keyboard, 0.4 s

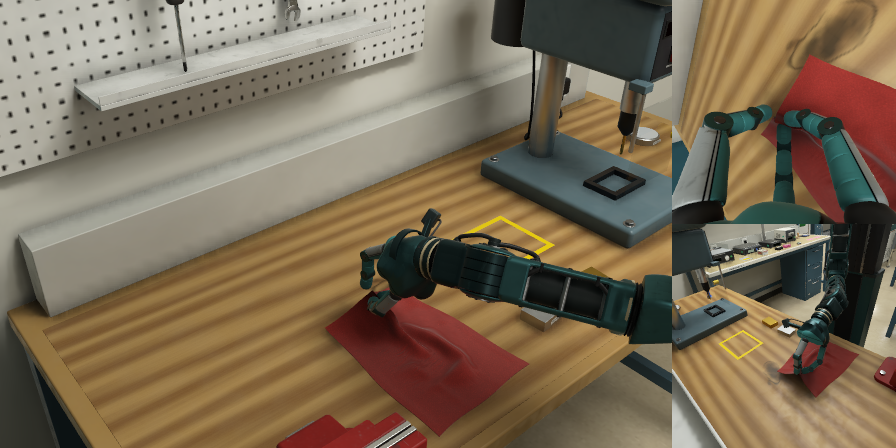R 57 708 891, -39 82 42, 56 58 -60, 12, tips 0 -25 152, 8 5 151, -8 5 151. Camera 760, -1 54 84, 100 1 0

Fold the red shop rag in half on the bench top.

> d15 r11 s17 i7 j7 x12
